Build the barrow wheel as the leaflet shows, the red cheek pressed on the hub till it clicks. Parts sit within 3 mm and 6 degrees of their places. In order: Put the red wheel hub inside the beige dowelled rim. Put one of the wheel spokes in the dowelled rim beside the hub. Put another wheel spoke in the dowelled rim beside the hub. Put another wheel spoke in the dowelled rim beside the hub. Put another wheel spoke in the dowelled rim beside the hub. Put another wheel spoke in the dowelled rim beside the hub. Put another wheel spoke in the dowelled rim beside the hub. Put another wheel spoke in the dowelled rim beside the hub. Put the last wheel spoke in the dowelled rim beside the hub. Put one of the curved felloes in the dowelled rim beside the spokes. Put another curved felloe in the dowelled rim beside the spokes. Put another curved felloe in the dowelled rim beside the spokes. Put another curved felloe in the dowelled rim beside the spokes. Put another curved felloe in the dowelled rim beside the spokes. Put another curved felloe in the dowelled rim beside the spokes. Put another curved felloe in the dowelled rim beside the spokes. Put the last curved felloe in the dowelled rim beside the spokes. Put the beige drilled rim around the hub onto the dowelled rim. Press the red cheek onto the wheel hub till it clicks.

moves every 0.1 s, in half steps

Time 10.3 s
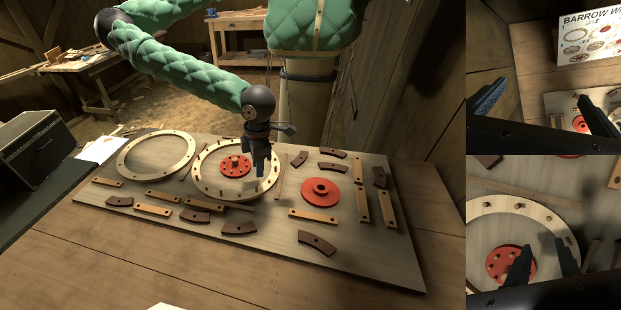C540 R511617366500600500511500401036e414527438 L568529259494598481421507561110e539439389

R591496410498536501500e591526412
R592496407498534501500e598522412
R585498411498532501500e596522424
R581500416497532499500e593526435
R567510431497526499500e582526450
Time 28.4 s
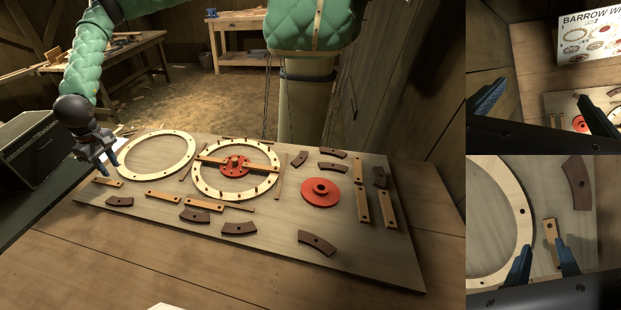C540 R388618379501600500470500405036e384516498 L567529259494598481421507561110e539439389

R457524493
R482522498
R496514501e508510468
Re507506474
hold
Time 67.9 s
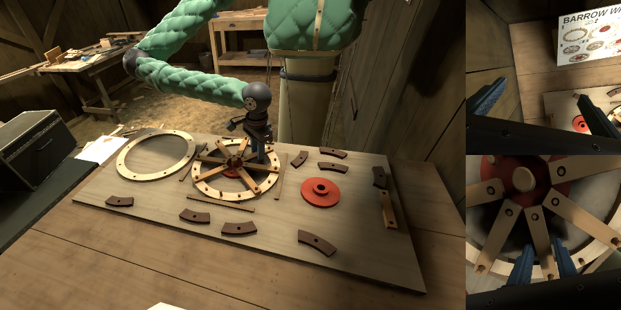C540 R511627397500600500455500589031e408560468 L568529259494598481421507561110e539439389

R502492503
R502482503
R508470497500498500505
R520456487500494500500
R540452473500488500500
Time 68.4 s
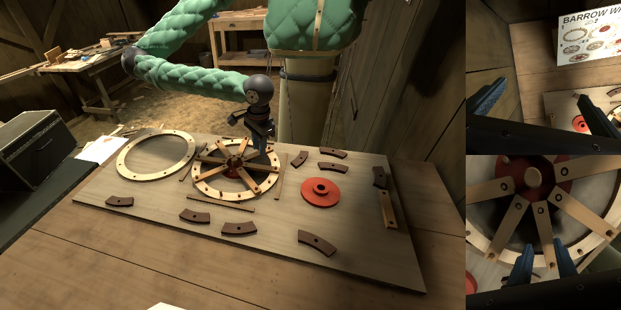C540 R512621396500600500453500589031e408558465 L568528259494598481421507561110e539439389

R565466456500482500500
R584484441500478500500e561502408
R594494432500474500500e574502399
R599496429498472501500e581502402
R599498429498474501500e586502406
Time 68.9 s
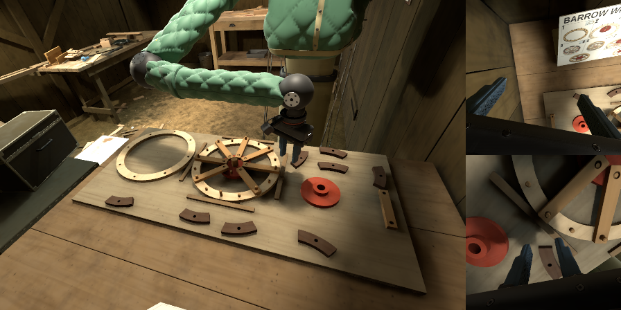C540 R536617378500600500434500575036e425558442 L568529259494598481421507561110e539439389

R598498431500474500500
R602496429500472500500
R601496427497472499500
R599496429497472499500
R597498430500472500500
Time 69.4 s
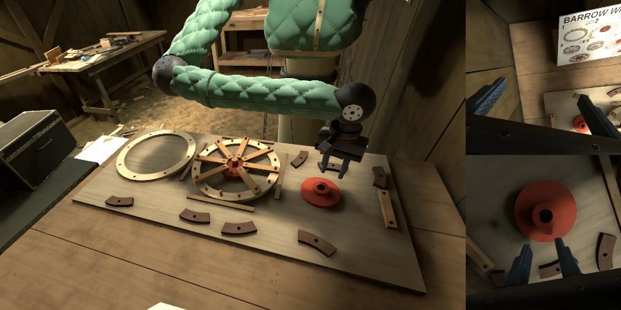C540 R563617358500600500417500555036e450557420 L568529259494598481421507561110e539439389

R599496428500472500500
R596498431499474498500
R589498435497476499500
R577504443497478499500
R559514458497482499500
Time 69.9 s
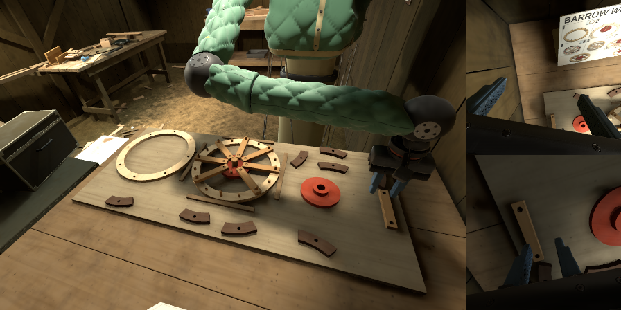C540 R586618342500600501407499536036e477553405 L568529259494598481421507561110e539439389

R537522473499488498500
R517522486
R505516497
R498508501497500499500
hold
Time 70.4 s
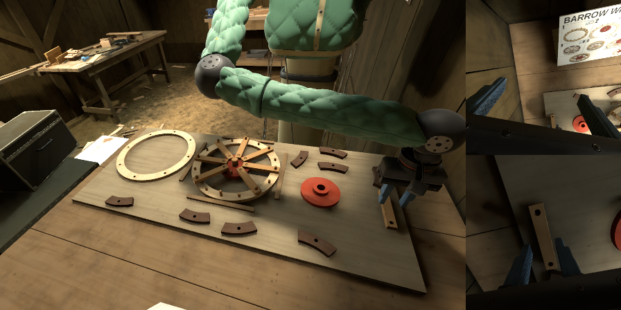C540 R591623337500600500405500531036e484554403 L568529259494598481421507561110e539439390

hold
hold
R498508504
R498520504
R498526504
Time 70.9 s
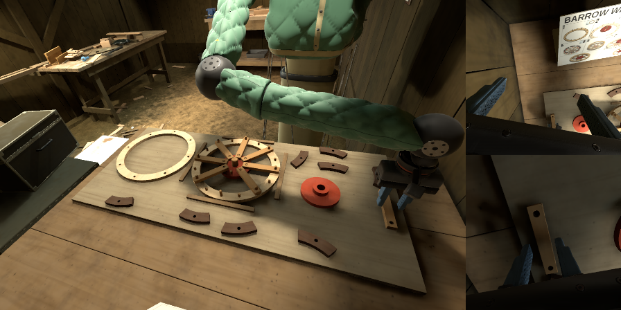C540 R591627337500600500405500531036e485555404 L568529259494598481421507561110e539439389

R498524504
R499514503
R498506501500500500464
hold
hold
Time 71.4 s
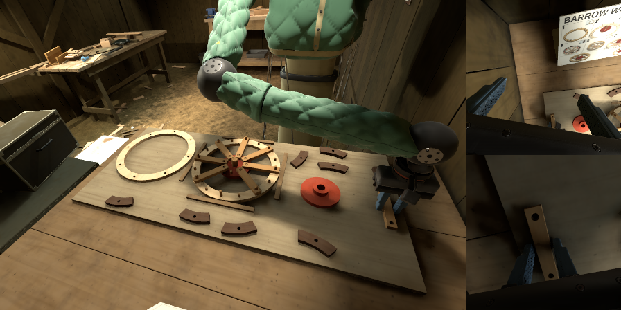C540 R591630337500600500405500531021e485557405 L568529259494598481421507561110e539439389

hold
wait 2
R499494503
R499484503
R498470504
R487448506
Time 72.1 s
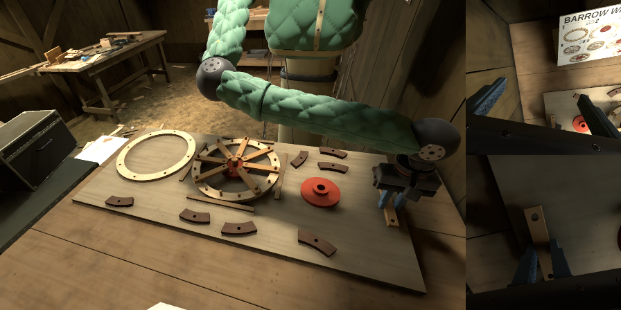C540 R591627337500600500405500531021e485556404 L568529259494598481421507561110e539439389

R475432510
R455444516
R437466521
R412486528
R396494532
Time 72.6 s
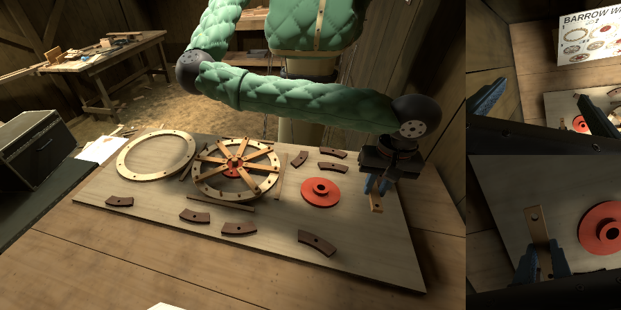C540 R576616342500600500405500531021e469551407 L568529259494598481421507561110e539439390

R387496533
R381498534
R379498536
R382496536
R381496534
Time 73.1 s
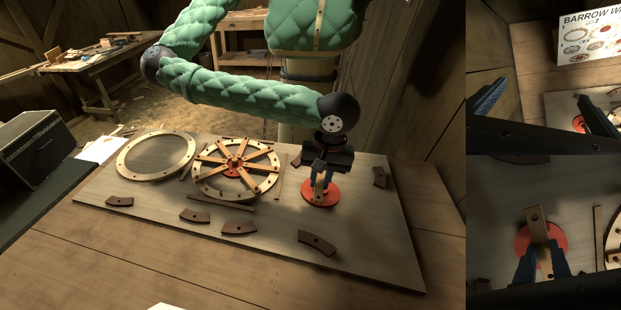C540 R544616350500600500405500531021e441549422 L568529259494598481421507561110e539439389

R383498533
R384498535
R379498535e422482570
R384498535e428478568
R383498533
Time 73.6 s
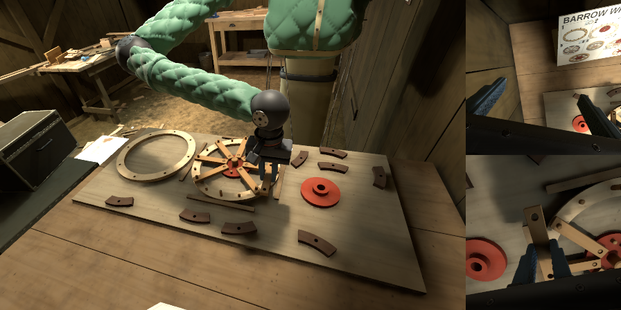C540 R515616358500600500405500531021e417544441 L568529259494598481421507561110e539439389

R389498532
R402498530
R420504525
R436508519
R463512510
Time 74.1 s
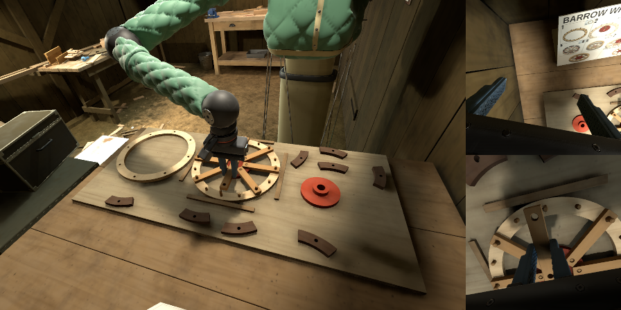C540 R486617366501600500405501531021e404541459 L567528259494598481421507561110e539439389

R484512506
R497508502
hold
hold
R504496502
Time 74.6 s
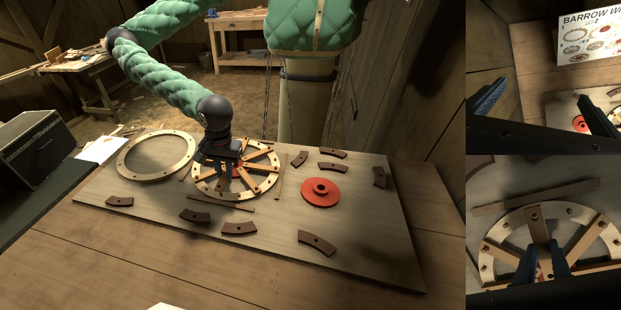C540 R484620367500600500405500531021e403541461 L568529259494598481421507561110e539439389

hold
hold
R504496499
R507496500
R507498500
hold
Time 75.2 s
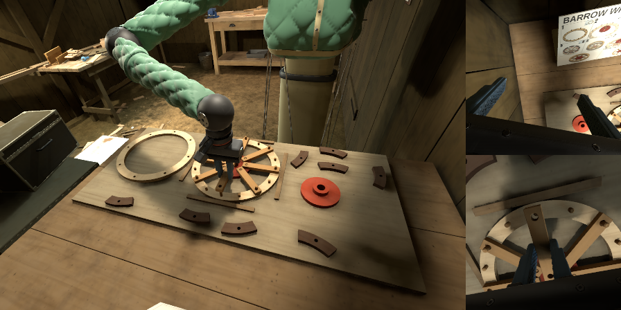C540 R484620366500600500405500531021e403541460 L568529259494598481421507561110e539439389

hold
hold
R501498502
R500502500500502500500
R502504499
R503506501
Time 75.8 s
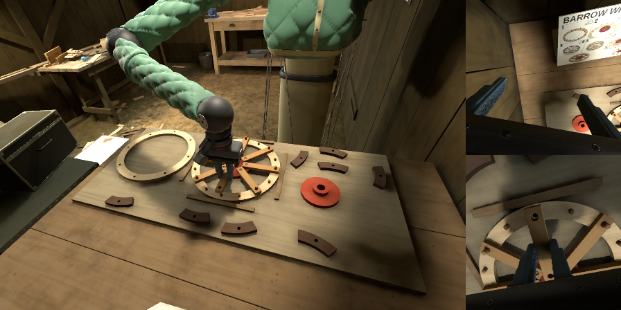C540 R484621366500600500405500532021e403542461 L568529259494598481421507561110e539439389

R504508502
R504508502
R504506502
R501506502
R501508502e508502490
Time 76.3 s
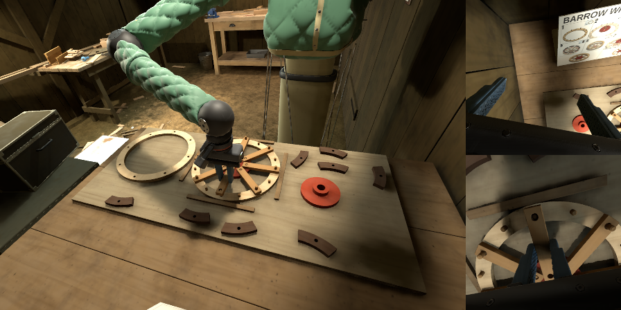C540 R484624366500600500405500532021e404543461 L568529259494598481421507561110e539439389

R503508501
R503506501
R503506501
R503506501
R503506501
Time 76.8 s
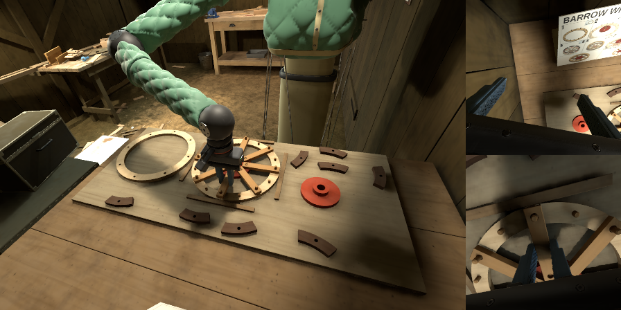C540 R484626366500600500405500532021e404543460 L568529259494598481421507561110e539439389

R503504501
hold
hold
R504496502498500501515
R504496502500500500510
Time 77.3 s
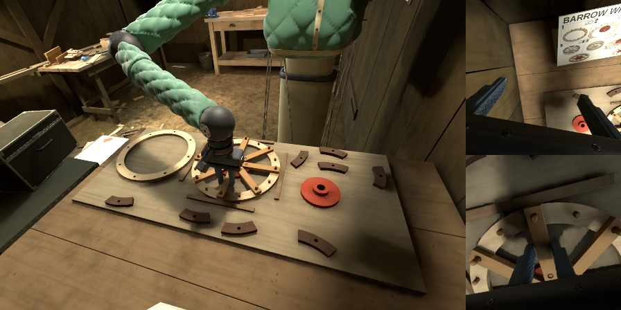C540 R484627366500600500405500532035e404544460 L568529259494598481421507561110e539438389

hold
hold
hold
R501490502
R501476502498500501512
R487458499498492501500
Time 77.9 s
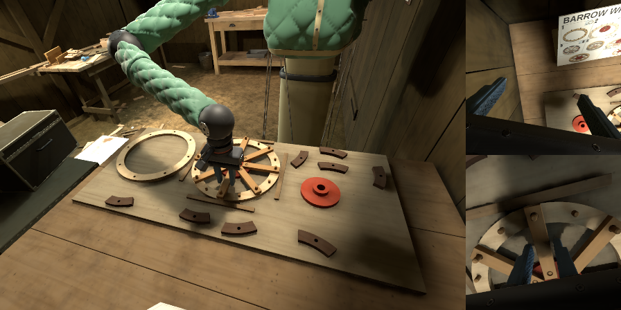C540 R484625366500600500405500532034e404543461 L568529259494598481421507561110e539438389

R466446496501478502500
R435456493501460502500
R406476489500440500500
R386492488500430500500
R373494484500424500500
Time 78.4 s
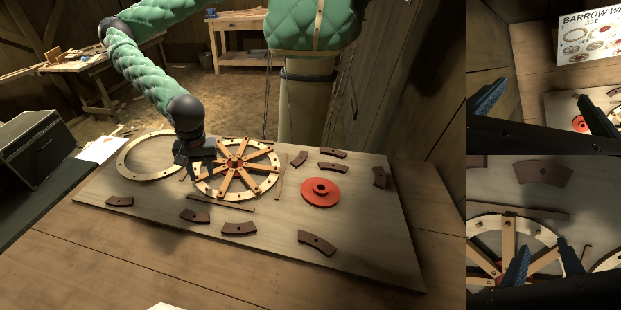C540 R463617364500600500401500489043e397533468 L568529259494598481421507561110e539438389

R373498484500422500500
R368498483500418500500e485472517
R372496485500420500500
R372494485498420501500
R375496486499420503500
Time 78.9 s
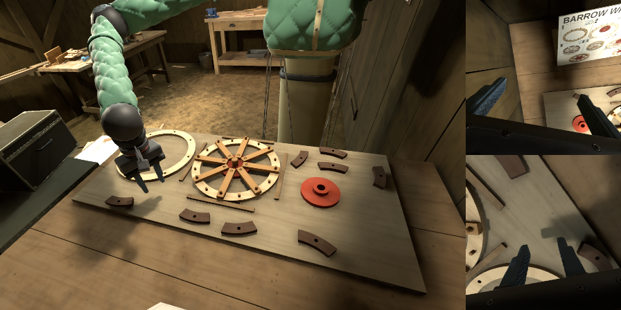C540 R428617359501600500434500425043e391526476 L568529259494598481421507561110e539439389

R380496487501424502500
R398504489500436500500
R418516490498448501500
R451524495498466501500
R479522497499484503500
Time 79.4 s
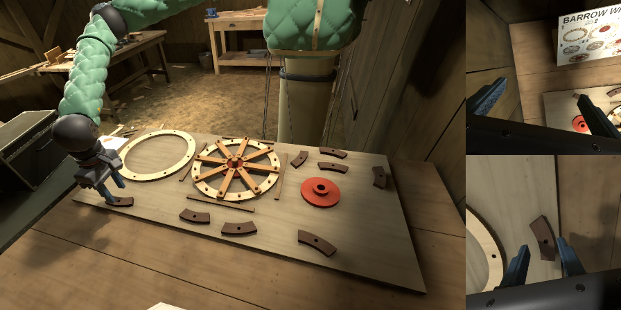C540 R402620356501600500482500402043e391525477 L567529259494598481421507561110e539439389

R496514501499494503500
R504504502500498500500
R504498502
hold
hold
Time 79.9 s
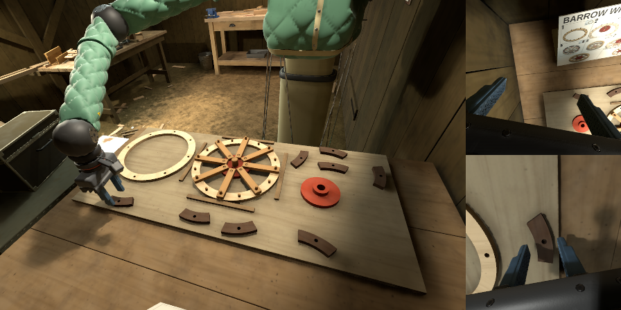C540 R402623356500600500485500401043e391526477 L568529259494598481421507561110e539438389

R503504501
R503516501
R503524501
R501526502
R502518503
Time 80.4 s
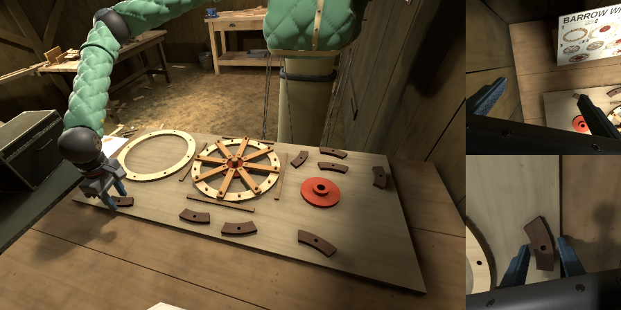C540 R401629355500600500484500401043e392529475 L568529259494598481421507561110e539439389

R504508502500500500460
R503500501498500501460
R503498501498500501460
R502496503500500500470
hold
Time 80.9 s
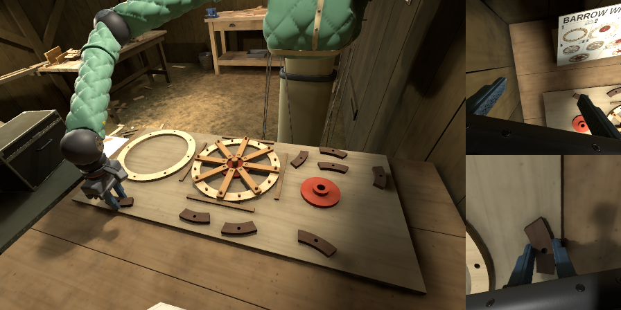C540 R402630356500600500485500401028e393529475 L568529259494598481421507561110e539438389

R503488501
R503476501
R508456504500504500500e501486487
R519436511500512500500
R536436517500524500500
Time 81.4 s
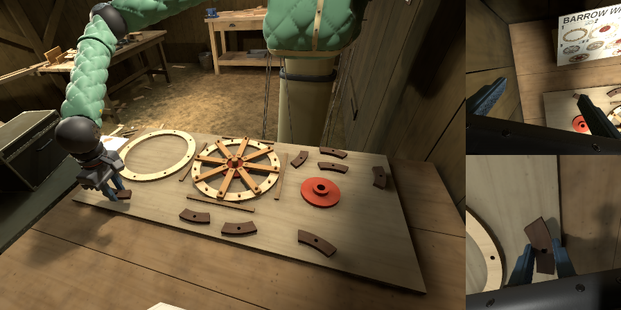C540 R404620357500600499478499402028e391525478 L567529259494598481421507561110e539439389

R554458526500534500500
R573478537501548502500
R590490548502560499500
R605496555502570499500
R606498554500572500500
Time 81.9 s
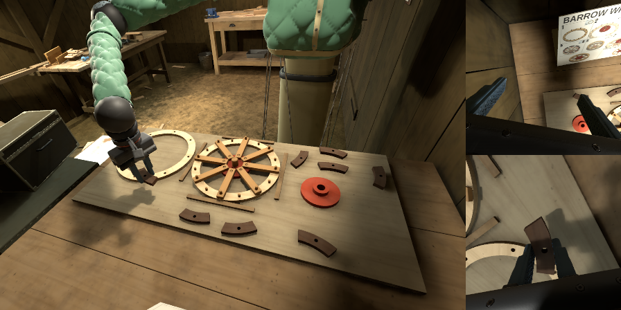C540 R426616368500600500432500427028e388524484 L568529259494598481421507561110e539439389

R610500556500572500500e504518499
R612498559500574500500e505518497
R605498555502570499500
R592502547502562499500
R570508535500548500500
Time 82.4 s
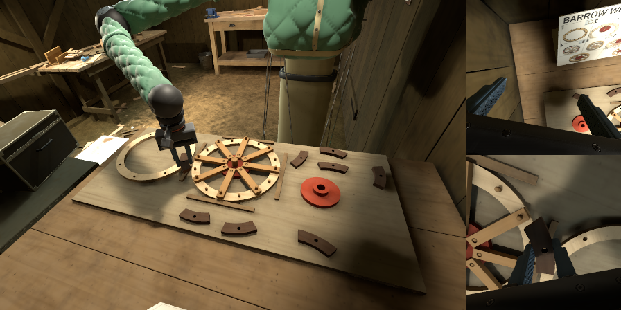C540 R453617382500600500402500481028e389529487 L568528259494598481421507561110e539439389

R548518525500532500500
R527524515502518499500
R511520505
R504514502500502500500
hold
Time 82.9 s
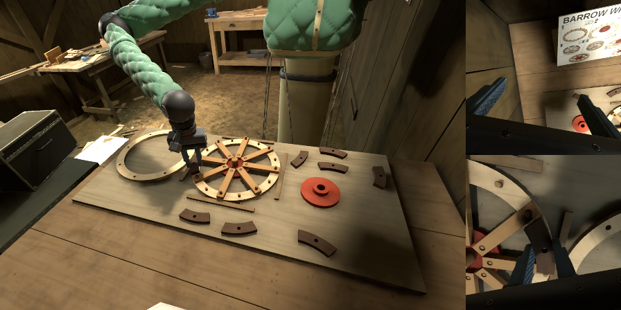C540 R457622385500600501400500493028e390533486 L567529259494598481421507561110e539439389

hold
R503496501
hold
R503498501499500503500
R499502498498498511500
R496504498498496518500
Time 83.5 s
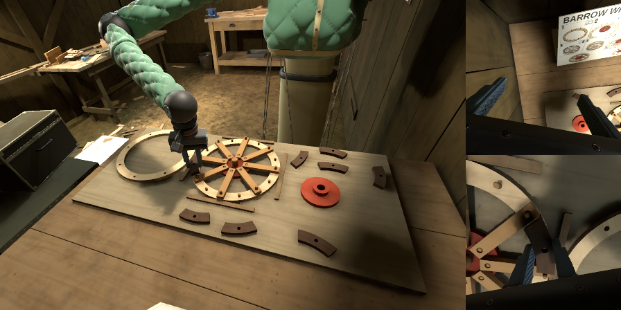C540 R457623384495600499400495492028e390533485 L568529259494598481421507561110e539439389

R497504499498496516500
R503502501500498507500
R506500501
R508500502501500497500
R507500503502500492500
